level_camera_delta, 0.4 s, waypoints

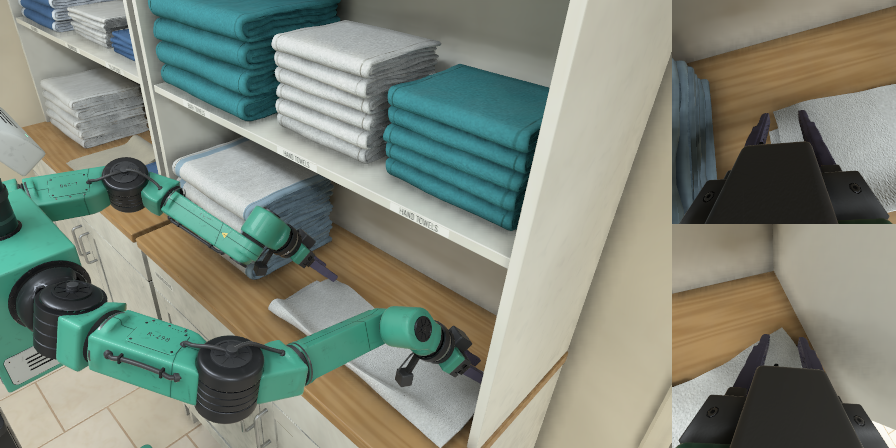R 273 760 665, 68 70 23, 31 0 -95, 42. L -21 757 960, 55 77 33, 52 -1 -85, 42. Camera 810, 0 55 84, 100 0 0

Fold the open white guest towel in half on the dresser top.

R516530501508500502496 L506530508493500497495
